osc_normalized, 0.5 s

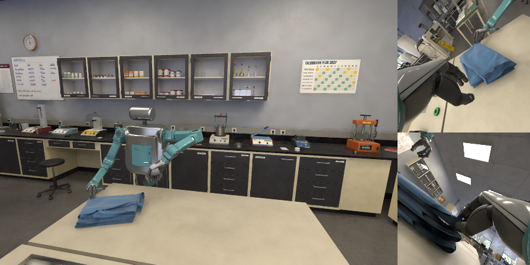R 525 -160 73, 67 58 -46, 35 30 89, 2, tips 17 32 124, 22 49 125, 4 49 125. L 477 310 252, 2 -4 -100, -46 89 -5, 33, tips 15 -23 124, 21 -71 125, 4 -71 125. Base. Camera 1535 863 778, -96 -23 -18, -24 97 1

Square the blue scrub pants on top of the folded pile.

[0.001, 0.002, 0.007, 0.000, 0.000, 0.000, 0.17, -0.004, -0.111, 0.018, 0.001, 0.097, 0.005, 0.010, 0.091, 0.000, 0.000, 0.000, 0.000, 0.000, 0.000, 0.000, 0.31, 0.000, 0.000, 0.000, 0.000, 0.000, 0.000, 0.000, 0.000, 0.000, 0.000, 0.000, 0.000]
